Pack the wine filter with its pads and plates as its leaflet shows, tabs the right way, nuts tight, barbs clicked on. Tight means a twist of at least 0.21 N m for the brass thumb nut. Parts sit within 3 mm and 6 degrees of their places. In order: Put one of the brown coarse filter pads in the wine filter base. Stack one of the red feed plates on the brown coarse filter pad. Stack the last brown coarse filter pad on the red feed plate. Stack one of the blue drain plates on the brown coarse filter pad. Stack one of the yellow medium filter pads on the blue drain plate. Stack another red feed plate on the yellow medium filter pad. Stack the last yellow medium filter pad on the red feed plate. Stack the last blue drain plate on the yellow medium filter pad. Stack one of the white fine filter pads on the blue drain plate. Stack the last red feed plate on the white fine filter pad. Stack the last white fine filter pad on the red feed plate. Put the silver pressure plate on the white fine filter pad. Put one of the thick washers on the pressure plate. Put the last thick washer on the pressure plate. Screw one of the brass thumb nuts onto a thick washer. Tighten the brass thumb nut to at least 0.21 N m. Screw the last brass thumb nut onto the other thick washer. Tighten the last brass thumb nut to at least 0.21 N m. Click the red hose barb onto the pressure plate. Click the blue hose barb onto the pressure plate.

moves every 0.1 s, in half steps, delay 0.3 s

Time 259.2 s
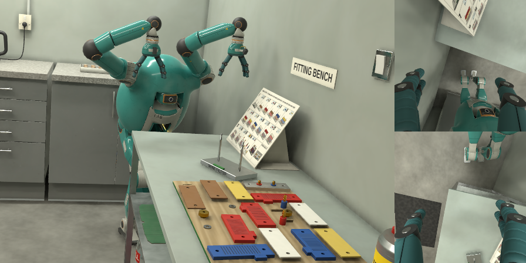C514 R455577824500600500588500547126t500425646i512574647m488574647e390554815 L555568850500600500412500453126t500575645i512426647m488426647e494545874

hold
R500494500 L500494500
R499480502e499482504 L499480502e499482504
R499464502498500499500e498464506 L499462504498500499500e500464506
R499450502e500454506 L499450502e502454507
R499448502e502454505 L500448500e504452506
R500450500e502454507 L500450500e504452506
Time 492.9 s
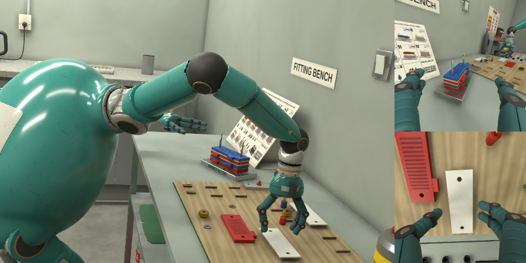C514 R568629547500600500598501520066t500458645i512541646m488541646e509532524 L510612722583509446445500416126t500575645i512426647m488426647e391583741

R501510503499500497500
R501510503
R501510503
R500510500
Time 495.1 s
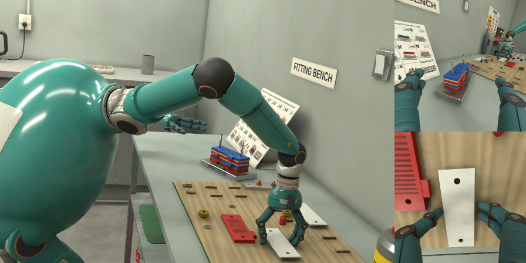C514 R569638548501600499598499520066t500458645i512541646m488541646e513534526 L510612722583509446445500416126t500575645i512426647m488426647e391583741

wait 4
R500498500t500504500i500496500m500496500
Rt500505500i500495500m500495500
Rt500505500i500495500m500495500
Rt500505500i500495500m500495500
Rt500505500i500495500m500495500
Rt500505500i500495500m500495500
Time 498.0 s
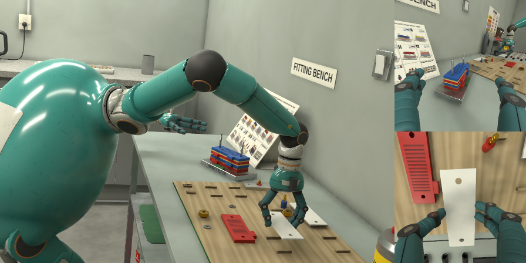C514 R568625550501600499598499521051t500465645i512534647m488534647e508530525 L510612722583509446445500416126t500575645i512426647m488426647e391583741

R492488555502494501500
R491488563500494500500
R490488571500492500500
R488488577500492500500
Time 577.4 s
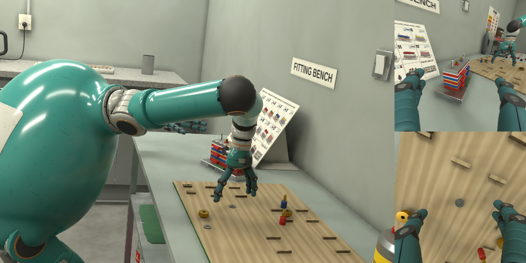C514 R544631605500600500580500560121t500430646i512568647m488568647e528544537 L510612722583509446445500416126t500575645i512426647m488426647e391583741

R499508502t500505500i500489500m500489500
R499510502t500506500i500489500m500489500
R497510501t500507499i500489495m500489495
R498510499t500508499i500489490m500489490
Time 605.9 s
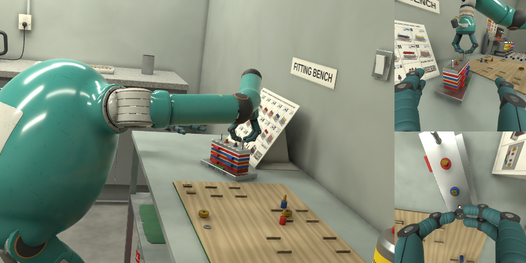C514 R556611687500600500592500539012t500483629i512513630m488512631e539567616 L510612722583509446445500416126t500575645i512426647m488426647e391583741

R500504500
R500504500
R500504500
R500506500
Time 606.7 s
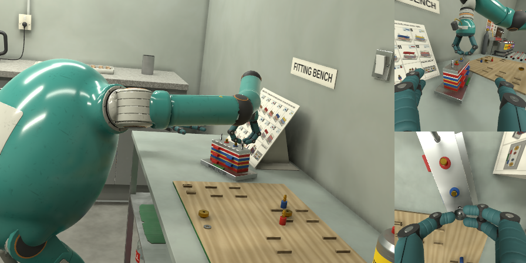C514 R556613687500600500592500539012t500483629i512513630m488512631e539568616 L510612722583509446445500416126t500575645i512426647m488426647e391583741

R500510500
R500508500
R500508500
R500510500
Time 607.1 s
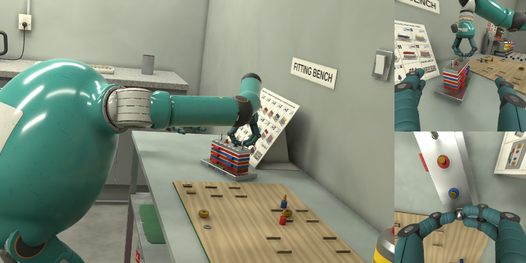C514 R556615687500600500592500539012t500483629i512513630m488512631e539569616 L510612722583509446445500416126t500575645i512426647m488426647e391583741

R500510500
R500506500
hold
R500502500
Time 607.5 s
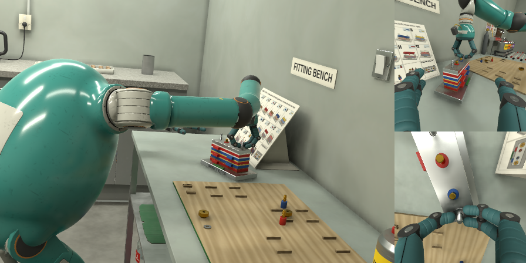C514 R556617687500600500592500539012t500483629i512513630m488512631e539570615 L510612722583509446445500416126t500575645i512426647m488426647e391583741

hold
hold
hold
hold
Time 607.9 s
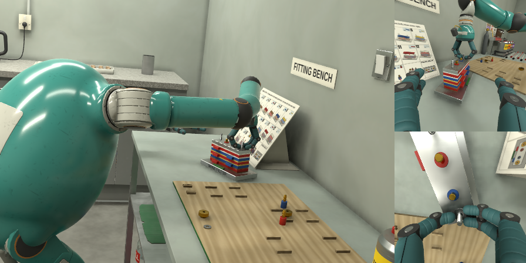C514 R556617687500600500592500539012t500483629i512513630m488512631e539571615 L510612722583509446445500416126t500575645i512426647m488426647e391583741

R500500500t500501500i500499500
Rt500500501i500499500m500499500
Rt500498500i500502500m500502500
Rt500497500i500503500m500503500
Rt500496499i500505500m500505500
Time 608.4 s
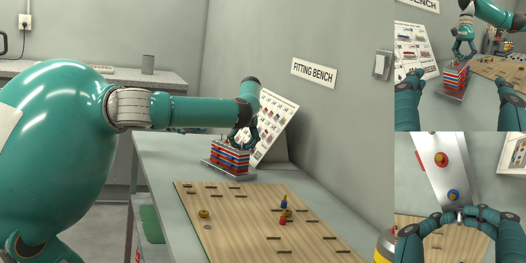C514 R556617687500600500592500539012t500483629i512513630m488512631e539571615 L510612722583509446445500416126t500575645i512426647m488426647e391583741

R498498499t500494500i500508500m500510500
Ri500507500m500508500
hold
Rt500499500
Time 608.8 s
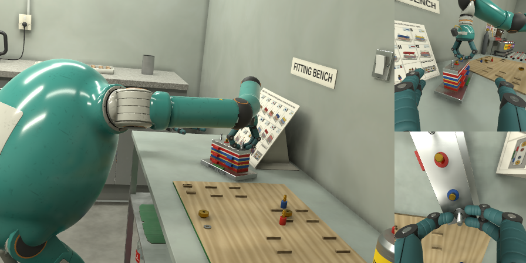C514 R556618687500600500592500539019t500480629i512516630m488516631e539571615 L510612722583509446445500416126t500575645i512426647m488426647e391583741

Rm500501499
R502494501
R502484501
R500472500
R498466499
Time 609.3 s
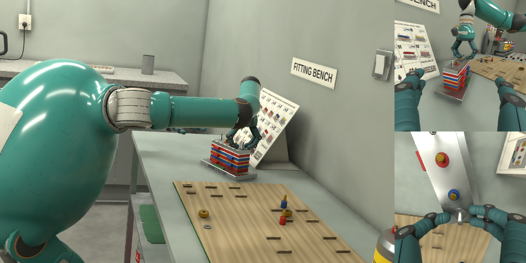C514 R556617687500600500592500539029t500476629i512522631m488523631e539571615 L510612722583509446445500416126t500575645i512426647m488426647e391583741

R499460497
R498462493
R500470483
R499482470
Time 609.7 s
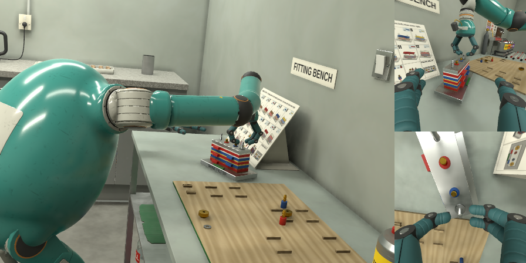C514 R556612687500600500592500539029t500476629i512522631m488523630e539568616 L510612722583509446445500416126t500575645i512426647m488426647e391583741

R500492455
R501498442
R500504429e522500427
R499506420
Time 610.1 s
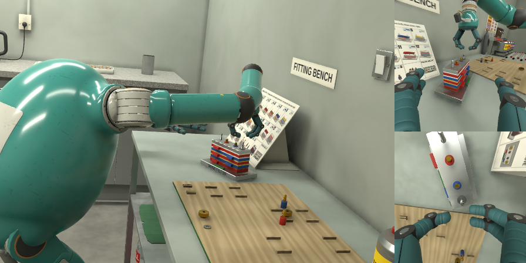C514 R556606685500600500592500539029t500476629i512522631m488523630e540566613 L510612722583509446445500416126t500575645i512426647m488426647e391583741

R500508412
R497512407499498502500
R497516409499496502500
R495522412499496502500
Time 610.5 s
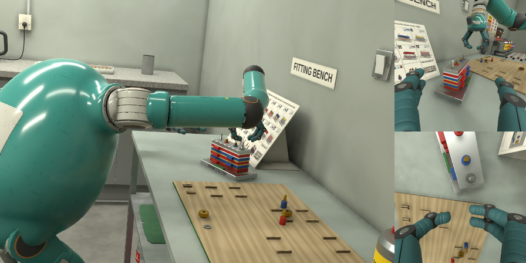C514 R555606669501600500592499539029t500476629i512522631m488523630e545566597 L510612722583509446445500416126t500575645i512426647m488426647e391583741

R495522412499494502500
R494522410499494502500
R496522411499496502500
R498522411498496499500
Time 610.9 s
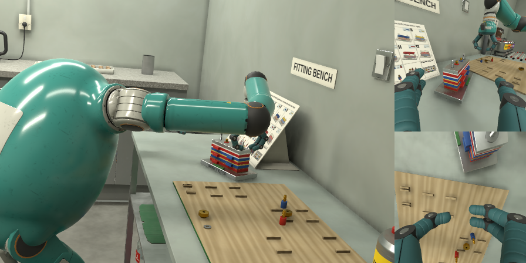C514 R555609649500600500591499541029t500476629i512522631m488523630e546566576 L510612722583509446445500416126t500575645i512426647m488426647e391583741

R499520409498494499500
R499520408499494502500
R500520410499496502500
R500522412500496500500
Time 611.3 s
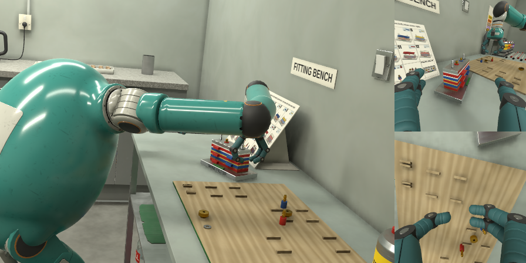C514 R554614630500600500589500545029t500476629i512522631m488523630e542561556 L510612722583509446445500416126t500575645i512426647m488426647e391583741

R498522411500494500500
R496522411499494502500e440436455
R495522412499496502500
R498522411502496501500
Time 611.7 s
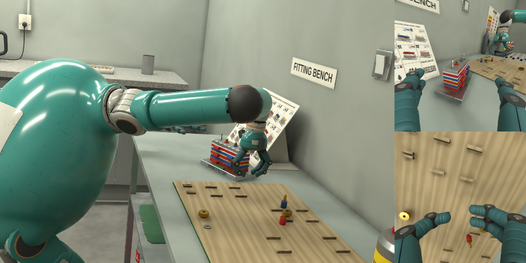C514 R554619610500600500588500548029t500476629i512522631m488523630e532548540 L510612722583509446445500416126t500575645i512426647m488426647e391583741

R499522409500496500500
R496524411500494500500
R497524413500494500500
R498522416500496500500
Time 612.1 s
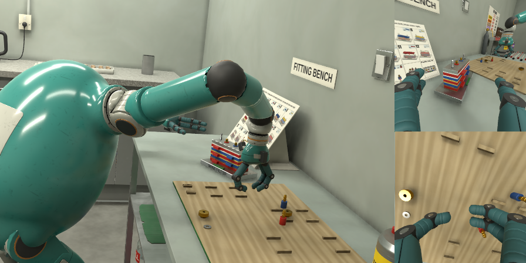C514 R553624591500600500586500551029t500476629i512522631m488523630e519535532 L510612722583509446445500416126t500575645i512426647m488426647e391584742

R498520422499496502500
R498516433
R499514446498498499500e484496487
R500510457498498499500
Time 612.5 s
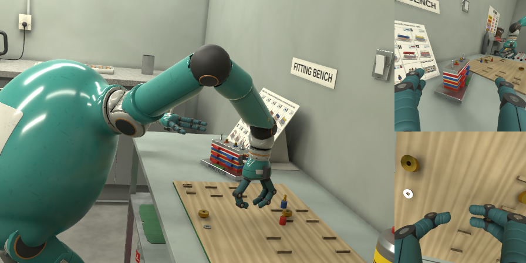C514 R553629572500600500584500555029t500476629i512522631m488523630e509527529 L510612722583509446445500416126t500575645i512426647m488426647e391584742

R499506470500498500500
R499504480500498500500
R499502491
hold
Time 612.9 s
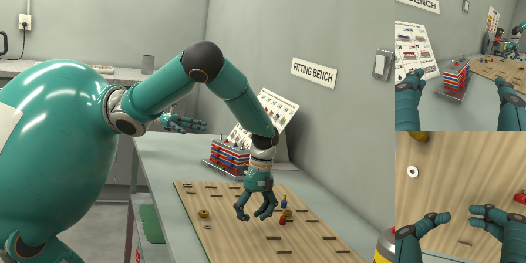C514 R552632560500600500583500556029t500476629i512522631m488523630e506526527 L510612722583509446445500416126t500575645i512426647m488426647e391583741

R500500500
hold
hold
hold
